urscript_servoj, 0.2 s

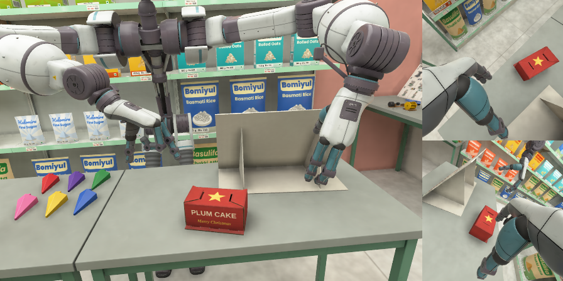R joints 112 39 -107 111 89 -32 -4, 624 42 190, 3 10 -100, 28 96 10, 85, tips 22 -14 152, 22 129 153, 9 54 93. L joints 118 56 -113 71 117 -75 -7, 718 455 208, -60 -7 -80, -76 38 53, 119, tips 21 14 152, 30 -130 153, 6 -131 154. Torso joints 503. Base. Camera 1286 174 463, -94 4 -34, 7 100 -6
servoj([1.9626, 0.6877, -1.8760, 1.9402, 1.5502, -0.5560, -0.0627]) # right
rq_move(73) # right
set_thumb([0.022, -0.014, 0.152]) # right
set_index([0.022, 0.129, 0.153]) # right
set_middle([0.009, 0.054, 0.093]) # right
servoj([2.0606, 0.9859, -1.9744, 1.2416, 2.0354, -1.3015, -0.1282]) # left
rq_move(0) # left
set_thumb([0.021, 0.014, 0.152]) # left
set_index([0.030, -0.130, 0.153]) # left
set_middle([0.006, -0.131, 0.154]) # left
set_torso([0.503])
set_base([0.000, 0.000, 0.0000])

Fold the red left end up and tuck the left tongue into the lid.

halt
